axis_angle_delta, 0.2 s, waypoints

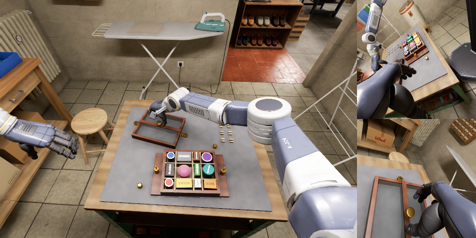R 669 38 84, 4 4 -100, 79 61 5, 56, tips 15 11 124, 23 84 126, 6 82 125, -10 40 66, -21 39 59. L 430 364 211, 0 0 -100, 3 100 0, 96, tips 15 12 123, 21 -106 124, 4 -106 125, -13 -107 122, -28 -104 102. Base. Camera 113 -5 697, 67 -6 -74, -9 -100 0

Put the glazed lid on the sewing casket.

right position: 0.0 0.0 -0.8; rotation: 0.19 0.98 -0.06 0.4; gripper: 4.7; thumb: 0.0 0.4 0.0; index: 0.0 -0.8 0.0; middle: 0.0 -0.4 0.0; ring: 0.0 -0.1 0.0; little: 0.0 0.0 0.0
left position: 0.0 0.0 0.0; rotation: 0.07 -0.10 0.99 0.5
base: 0.0 0.0 0.0
